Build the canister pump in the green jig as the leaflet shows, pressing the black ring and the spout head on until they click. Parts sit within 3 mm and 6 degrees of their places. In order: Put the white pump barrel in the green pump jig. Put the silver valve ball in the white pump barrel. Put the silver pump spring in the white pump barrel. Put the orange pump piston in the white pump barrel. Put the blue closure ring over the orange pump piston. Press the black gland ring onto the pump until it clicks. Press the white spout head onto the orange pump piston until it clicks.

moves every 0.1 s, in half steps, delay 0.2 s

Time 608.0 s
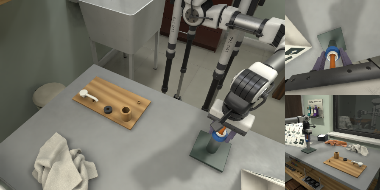C549 R566643327499600500419499559043e630590391

hold
hold
hold
R500500500500500500515
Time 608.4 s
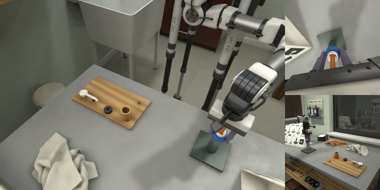C549 R566643327499600500419499559043e630591391

R500500500500500500511
hold
hold
hold
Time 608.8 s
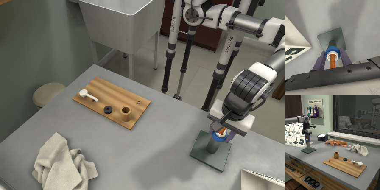C549 R566643327499600500419499559043e630591391

hold
hold
hold
R500494500
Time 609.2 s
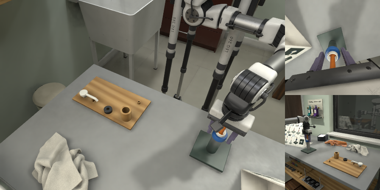C549 R566643327499600500419499559054e630591391

R500486500
R500474500
R500462500
R498446499
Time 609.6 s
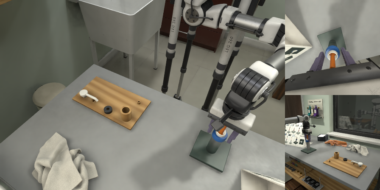C549 R566640327499600500419499559054e630589391

R497434501
R498420499
R490416502
R461432516
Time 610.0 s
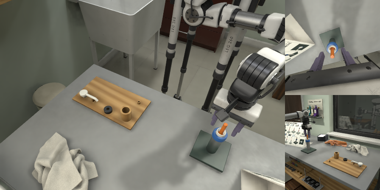C549 R566629327499600500419499559054e629584391

R429462534
R407494543
R400514544
R397524545
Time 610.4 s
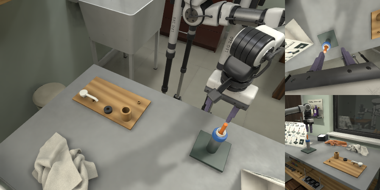C549 R553617332499600500419499559054e623577388

R398526548
R396524551
R396522551
R399522550
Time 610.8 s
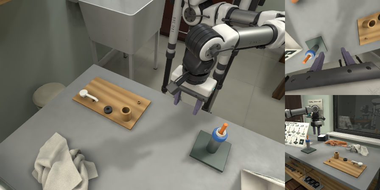C549 R534622341499600500419499559054e616577382

R400522548
R401520547
R399520546
R397522545
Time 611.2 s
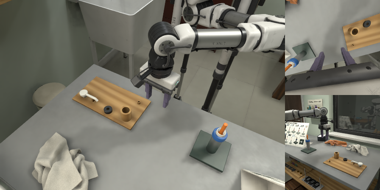C549 R510627352499600500419499559054e599576372

R396522547
R396522547
R401524547
R403532546
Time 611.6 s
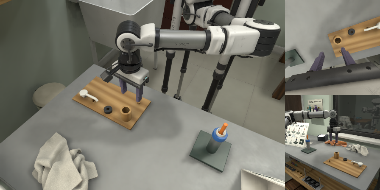C549 R489632362499600500419499559054e579577366

R407542543
R430562532
R457580519
R483584507
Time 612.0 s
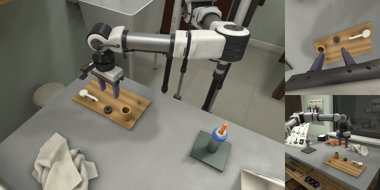C549 R470641370499600500419499559054e561580363

R497574501
R503560499
R503546499
R502530501
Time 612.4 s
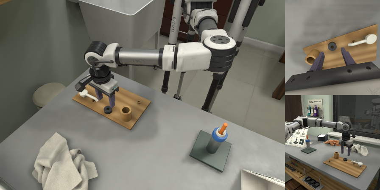C549 R468656371499600500419499559054e558588362

R502518501
R502508501
hold
R500500500
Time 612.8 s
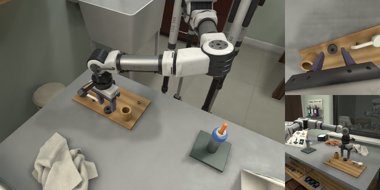C549 R468661371499600500419499559054e558590362

hold
hold
R500502500500500500492
hold
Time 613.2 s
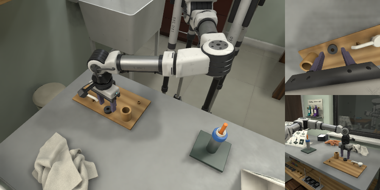C549 R468661371499600500419499559054e558590362

R500506500
R498510499
R498516499
R498516499
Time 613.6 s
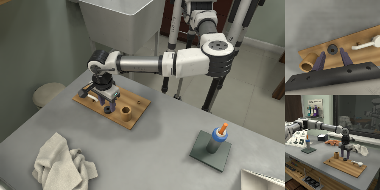C549 R468662371499600500419499559046e558591362

R499516497
R499514497
R500510500
R500506500
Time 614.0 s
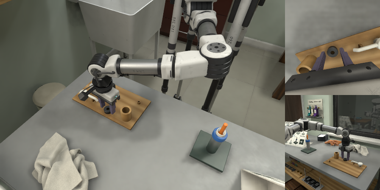C549 R468666371499600500419499559046e557593362

R500502500
hold
hold
R500500500500500500460
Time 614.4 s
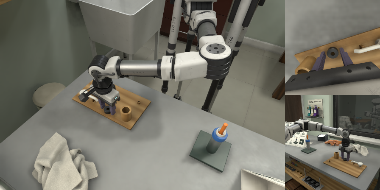C549 R468666371499600500419499559046e557593362

R500500500500500500460
R500500500500500500460
hold
hold
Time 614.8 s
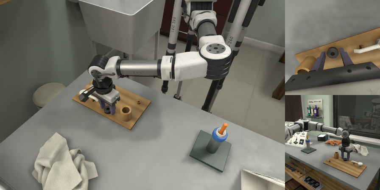C549 R468666371499600500419499559046e557593362

R500500500500500500465
hold
hold
hold
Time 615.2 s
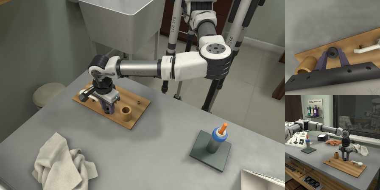C549 R468666371499600500419499559034e557593362

hold
R500494500
R500488500
R500478500
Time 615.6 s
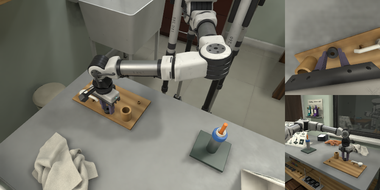C549 R468666371499600500419499559034e557593362

R501468498
R501456498
R500446500
R501434498
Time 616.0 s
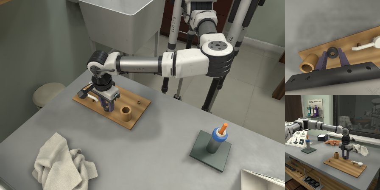C549 R468661371499600500419499559034e558591362

R504424496
R521418488
R539418479
R563430471
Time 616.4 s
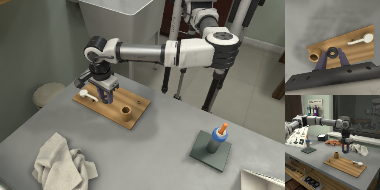C549 R469646370499600500419499559034e559584363

R582444465
R593458457
R599466453
R600470456501500498500
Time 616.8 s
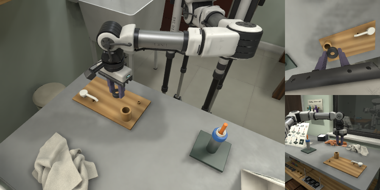C549 R486632363498600500419499559034e577576365

R599470458
R602470457
R603470455
R603468455
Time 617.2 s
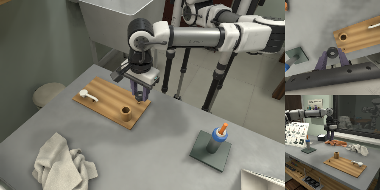C549 R507625354499600500419499559034e596575371

R600468456
R597472457
R597476457e556494539
R600478456
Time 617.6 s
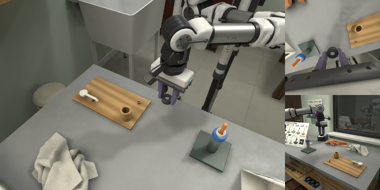C549 R526619346499600500419499559034e608575377

R605480456
R603488455
R597494454
R586502458
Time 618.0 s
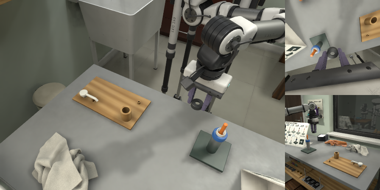C549 R550615335499600501419499559034e622575387

R573510465
R551526474
R530538484
R513542493
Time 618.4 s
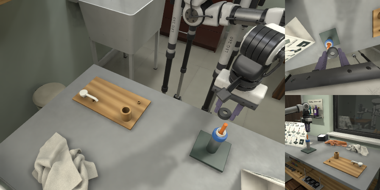C549 R565617328499600501419499559034e627578391

R504536497
R500526500
R499516502
R499508502
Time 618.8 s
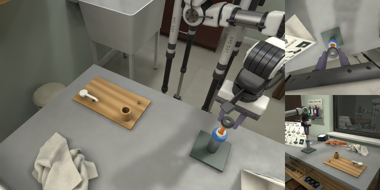C549 R567625327499600501419499559034e628582391

R500502500
hold
hold
hold
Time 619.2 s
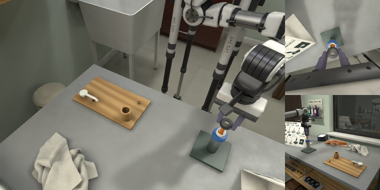C549 R567626327499600501419499559034e629583392

R498502499
R496502498
R496504498
R498504499
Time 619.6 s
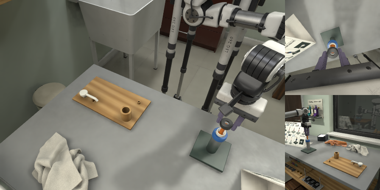C549 R566626327499600501419499559034e628583391

R498506499
hold
R500504500
R500504500
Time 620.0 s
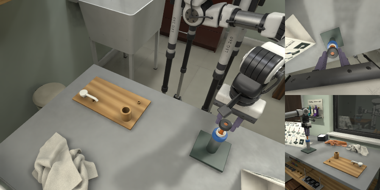C549 R566627327499600500419499559034e628583391

R500506500
R500506500
hold
hold
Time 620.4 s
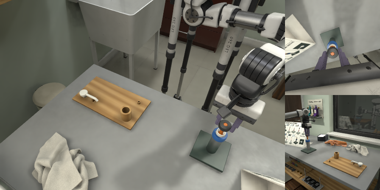C549 R566628327499600501419499559034e628584391

hold
R500502500
R500506500
R501510498
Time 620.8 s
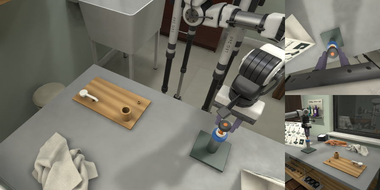C549 R566628327499600500419499559034e628584391

R501512498
R500516500
R499518502
R499518502
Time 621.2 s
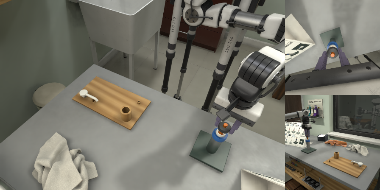C549 R566630326499600501419499559034e629585391

R500514500
R500510500
R500506500
R500504500
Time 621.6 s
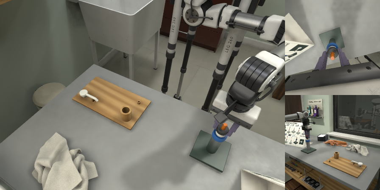C549 R566633327499600500419499559034e629587391

hold
hold
hold
R502500501
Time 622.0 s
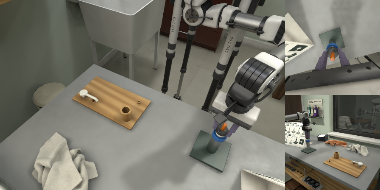C549 R566634327499600501419499559034e629587391

hold
R502500501
hold
hold
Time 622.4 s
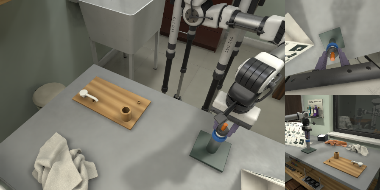C549 R566634327499600500419499559034e629587391

hold
R502502501
hold
R502502501
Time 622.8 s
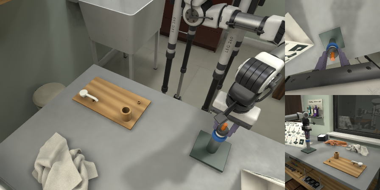C549 R566634327499600500419499559034e629587391

R500502500
R500504500
R500504500
R500504500
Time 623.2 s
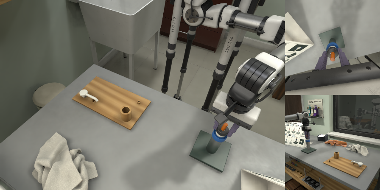C549 R567635327499600500419499559034e630587392

hold
hold
hold
R500502500
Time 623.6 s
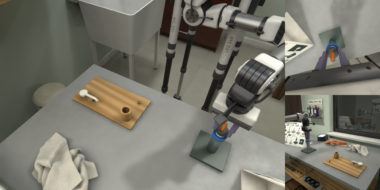C549 R567635327499600501419499559034e630588392

hold
R500504500
R500504500
R500506500
